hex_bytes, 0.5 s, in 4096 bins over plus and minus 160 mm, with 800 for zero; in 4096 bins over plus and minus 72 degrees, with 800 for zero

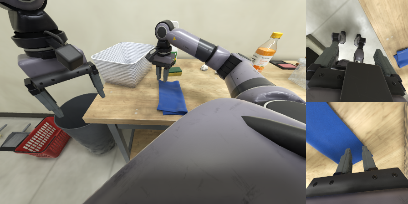R 47 287 488, 1 100 1, -85 0 53, 28. L -189 189 207, 0 100 0, 73 0 68, 94. Camera 351, 0 68 73, 100 0 0

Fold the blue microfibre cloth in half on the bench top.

CF958F7727F4801C02B4A800800800800800800000
